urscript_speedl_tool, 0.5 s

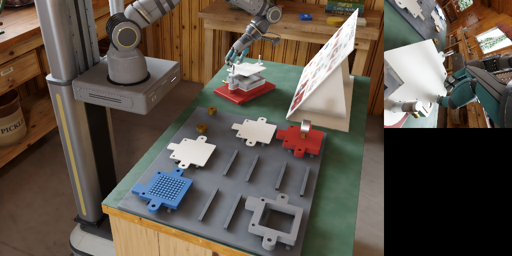R 150 568 1290, -26 95 17, -78 -10 -62, 22, tips 13 20 104, 18 55 106, 4 54 105. Base. Camera 657, 0 55 84, 100 1 0

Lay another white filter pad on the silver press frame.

speedl(in_tool([0.010, -0.005, 0.029, -0.01, -0.09, -0.01]), a=5)
rq_move(232)
set_thumb([0.000, 0.000, 0.000])
set_index([0.000, 0.000, 0.000])
set_middle([0.000, 0.000, 0.000])
set_base([0.000, 0.000, 0.000])
